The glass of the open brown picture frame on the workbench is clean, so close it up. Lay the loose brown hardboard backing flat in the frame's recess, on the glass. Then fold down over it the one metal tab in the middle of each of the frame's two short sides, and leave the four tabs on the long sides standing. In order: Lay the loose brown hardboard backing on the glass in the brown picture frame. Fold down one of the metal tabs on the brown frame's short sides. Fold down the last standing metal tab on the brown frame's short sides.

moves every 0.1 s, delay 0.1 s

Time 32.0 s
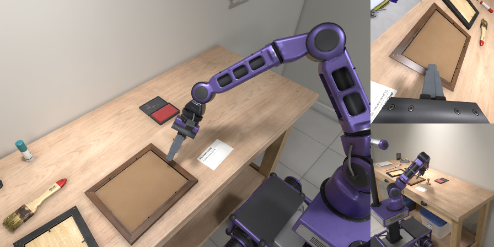C546 R485685387456580459415477547000e591594414

R499508502489524488500e499507505
R500507501492516492500e499506504
R500504501496508496500e499503502
R500501501499503499500e500501501
hold
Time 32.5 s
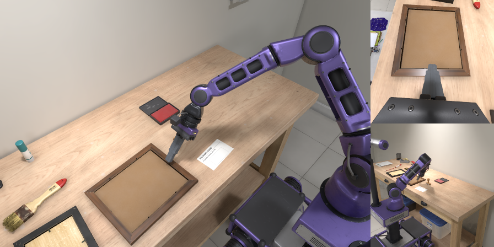C546 R485689388456581461433500574000e590597416

hold
R499503500500499500500
R499507500
R499508500e499509507
R499505499e500508507
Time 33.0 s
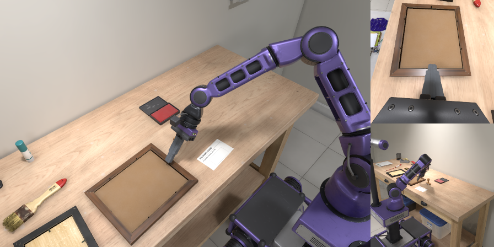C546 R484691388457581461433500574000e590599418

R499505499
R498506497
R497507497
R497507496
hold
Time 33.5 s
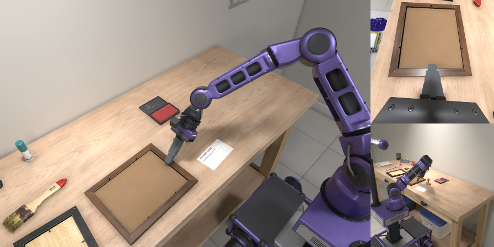C546 R484691388456581461433500574000e590600419

R498508496
R498508497
hold
hold
hold
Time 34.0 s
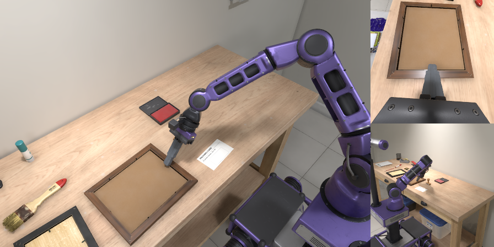C546 R483692387456581461433500574000e588600419

R499501499
R498500498
R497500497
R497502497
R498504498
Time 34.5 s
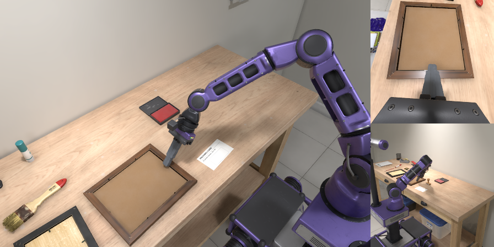C546 R482692386456581461433500574000e587600418

R499506498e499506504
R500508498e500509507
R500509499
R501509500500500499500
R504507503501502498500
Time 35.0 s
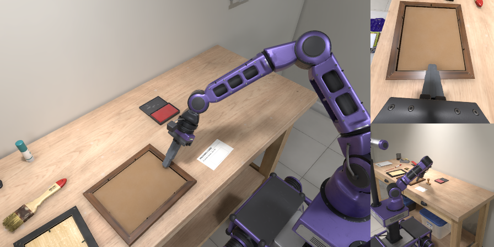C546 R482693386456581461433499574000e588602420

R508506507502503496500
R512506511503504495500e504493496
R514506514503505496500e508495500
R516506516503504496500e510494501
R517506516502502497500
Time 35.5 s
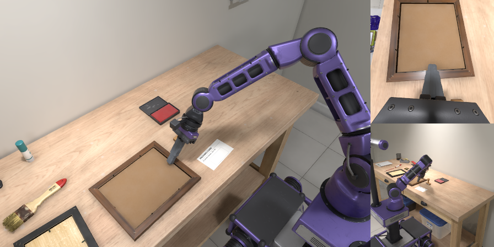C546 R487693391457584467439500579000e591598419

R516506516
R514506514
R511506510
R507506506
hold
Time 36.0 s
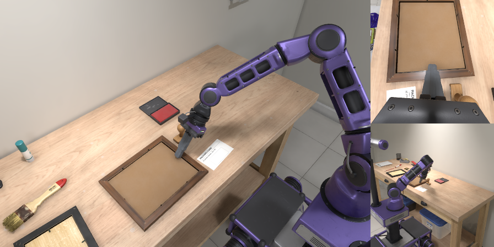C546 R493693396457585468439500579000e597598421

hold
R506506504
R508505506
R507502505
R502497501500500499500
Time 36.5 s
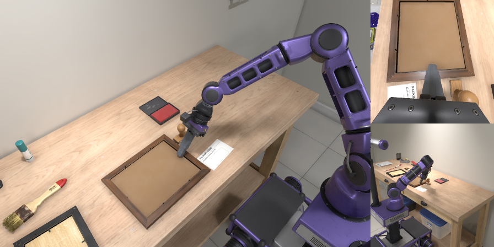C546 R495693398458585468439500579000e599598421

R494488493498499502500
R485480485496499506500
R475484474493499509500
R465491464491499512500
R463496462490500513500
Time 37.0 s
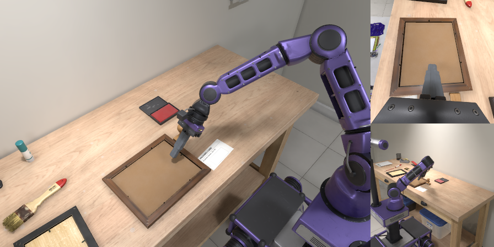C546 R484686387448575459438500578000e596602423

R465497465490501512500
R468499467491500511500
R471501469492500510500
R473501472493501510500
R472502473493501510500
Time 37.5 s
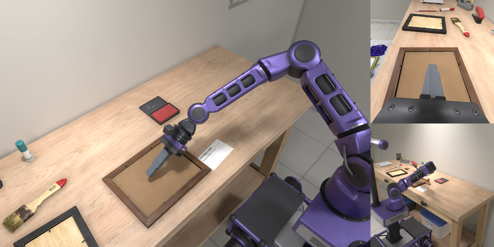C546 R467686369435556449438500579000e585617427

R473502472493500509500
R475502474493500509500
R481501481495500507500
R489501488497500504500
R495499494498500502500
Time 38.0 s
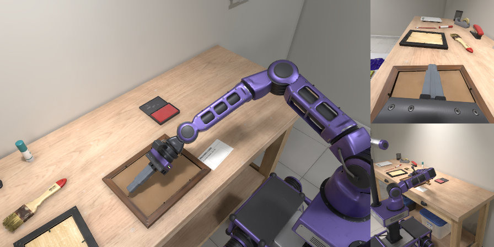C546 R455687357428541443438500578000e576633428

hold
hold
R500501500
R500501499e500505501
R499504497e500514503
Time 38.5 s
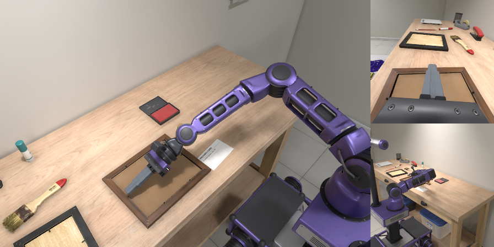C546 R454687356428540443438500578000e576635428

R496508496500501501500e498522503
R496509497e497522502
R498508499e500514502
R500506501e500507501
R502505502e503502502
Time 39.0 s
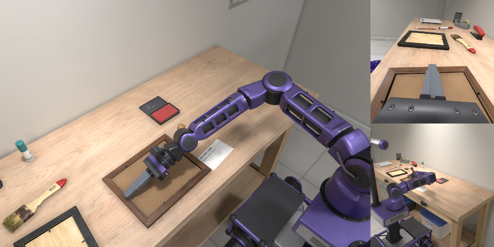C546 R453690355427539444439500579000e575643429

R503506503e503501502
R504507504e503500502
R504508504e502498501
R504509504e502498501
R503511504e502499501
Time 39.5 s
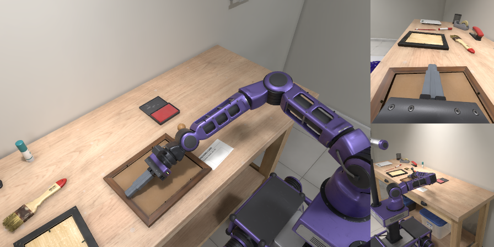C546 R454690356427538443439499579000e577644430

R503513503e500500500
R503515503e500500500
R502517503e498501499
R502514503e499497499
R503508503e500491499
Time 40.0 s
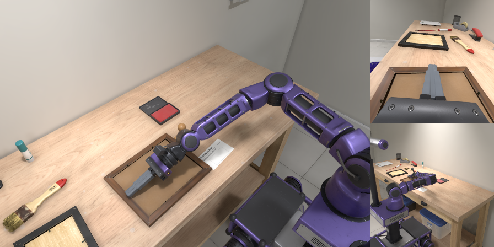C546 R454690356426536443439499579000e577645430

R507502507503500495500e503484500
R511497512504500495500e508478502
R517494518505500494500e513471503
R522495522506499492500e518469504
R521500521506498493500e516476503
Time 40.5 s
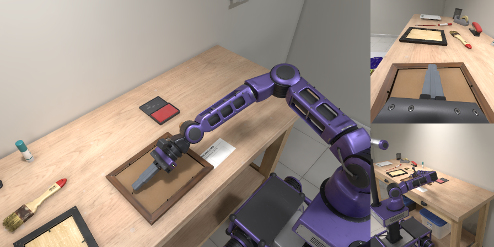C546 R462689364430547446438500579000e583634432

R516504516504499495500e511486502
R509504508502499497500
hold
R500500500500500499500
hold
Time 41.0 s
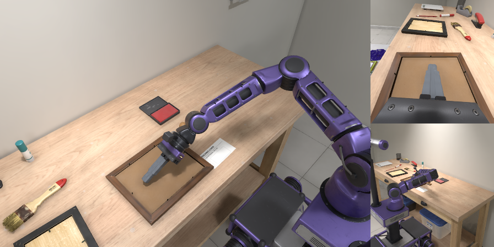C546 R466690368434553447437500578000e586630433

hold
R498499499
R495496496500499501500
R487495487499499501500
R478497478499499501500
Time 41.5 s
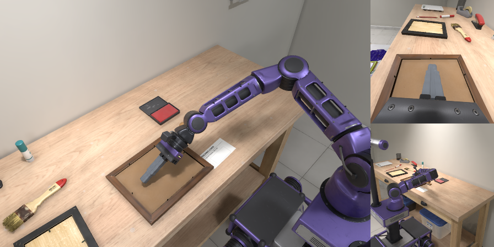C546 R463688365434552446437500577000e583630431

R478500477499499501500
R485503484499500501500e483512493
R492505492e492516499
R496507497e496515501
R499508499
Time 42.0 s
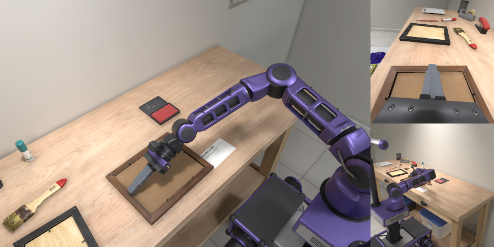C546 R456690358434550445436500577000e576636428

R500508500
R501508500
R502510501
R502511501
hold
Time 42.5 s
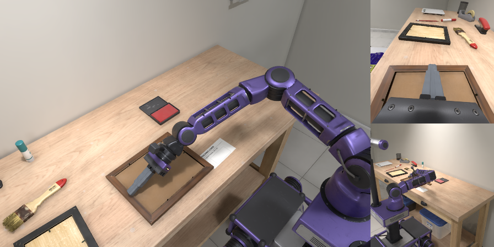C546 R456692358433549445436500577000e576638429

hold
R501502500
R500497500
R498491503
R497487505e501492499
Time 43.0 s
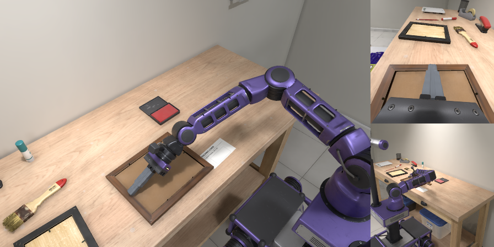C546 R455690358433550445436500577000e576637428

R498492505e500494499
Re500496499
hold
hold
R504503499500499501500
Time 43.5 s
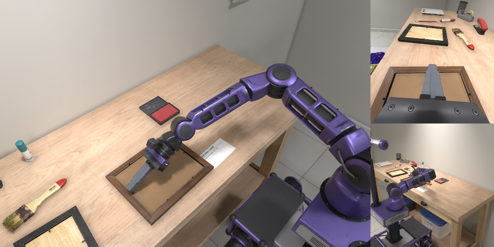C546 R455688360434550445436500577000e576635428

R506507498
R505508499e501500501
R502507500e499498499
R501506501
R501507501
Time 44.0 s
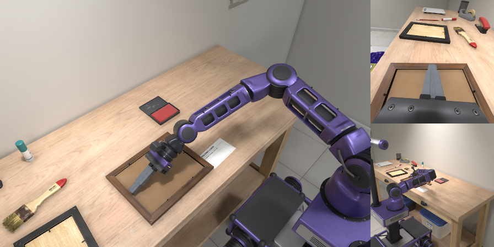C546 R457691359433549444436499576000e576636429

R502508501
R502509501
R501510501
R501510502
R501504501
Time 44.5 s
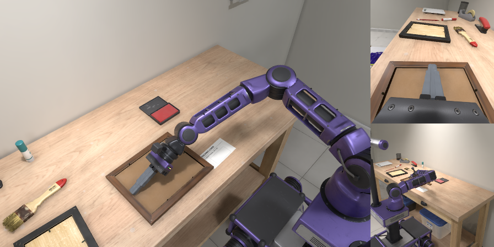C546 R457693360433548444436499577000e577638429

R502499501
R504493503501500498500
R508488507
R515491515501500498500
R521496521502500497500
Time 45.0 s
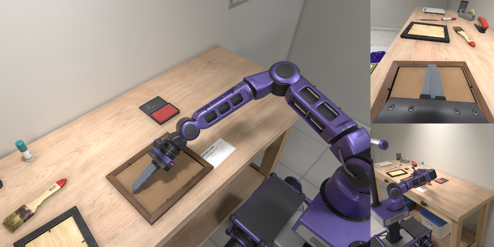C546 R461689363434551445436500577000e581633431

R518500519502500498500
R513503513502499498500
R506502507
hold
hold
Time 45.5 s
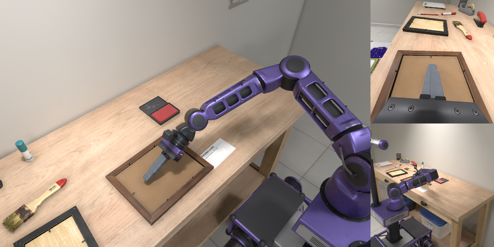C546 R467690369436554446435500576000e587631433

R507503509501501499500
R514506516502501497500
R514508515502500497500e513500506
R509510509501500498500e507504504
R505510505e503504502
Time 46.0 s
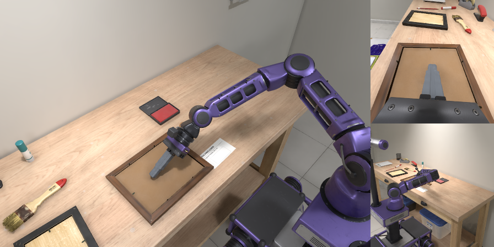C546 R472693375438558448436500577000e592631435

R501509501e500504501
R499511499e496505500
R497513496e493504498
R493513491e488505496
R490513487500499499500e485507495
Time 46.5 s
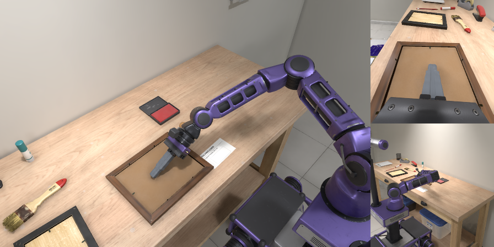C546 R471693374436556447436499577000e591633435

R486513483499498499500
R484513482499498499500
R483513480499498500500
R484513481499498500500
R487513484500499499500
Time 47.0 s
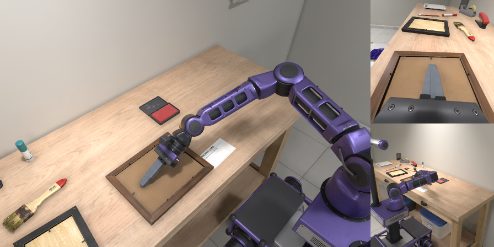C546 R462693365435551443434500575000e582638432

R491513488500499499500
R495513493
hold
hold
hold
R501500500502500496500
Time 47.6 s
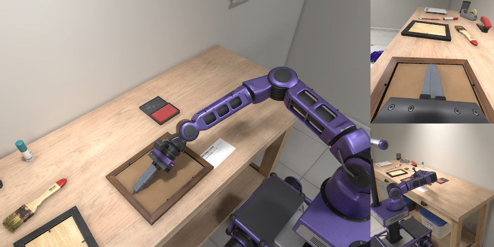C546 R459693362435549442433499575000e579640431

R504489503504500495500
R514483514507500493500
R526485527509500489500
R532491534511500487500
R535494536511499487500
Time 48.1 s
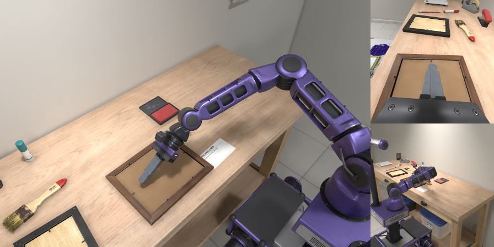C546 R467687370442563449434500575000e586621429

R536496537510499488500
R536498538509500490500e524478500
R536500538508500491500e526484502
R536502539507499492500e526489503
R535503537506499494500e527492504
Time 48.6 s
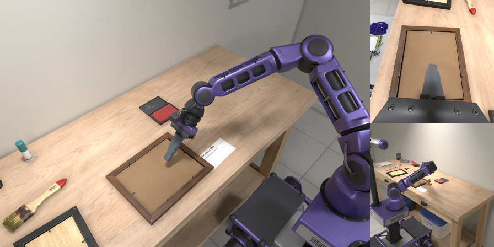C546 R487686391456581461434500575000e600609429

R535504536505500495500
R531507532504500495500
R524510525503499496500
R514515515502498497500
R507520507501498498500
